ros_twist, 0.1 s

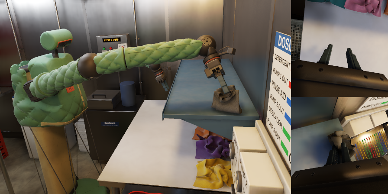R 1137 -398 1323, 42 -45 -79, -13 -89 44, 12. L 732 359 1070, 43 0 -91, 0 -100 0, 40. Base. Camera 1104 -1337 1646, -29 89 -34, 96 28 -8

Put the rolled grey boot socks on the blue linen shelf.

right_twist: {linear: {x: 0.007, y: 0.061, z: -0.061}, angular: {x: -0.10, y: 0.08, z: -0.07}}
right_gripper: {position: 0.007}
left_twist: {linear: {x: 0.003, y: 0.003, z: -0.003}, angular: {x: 0.00, y: 0.00, z: 0.00}}
left_gripper: {position: 0.040}
cmd_vel: {linear: {x: 0.000, y: 0.000}, angular: {z: 0.00}}
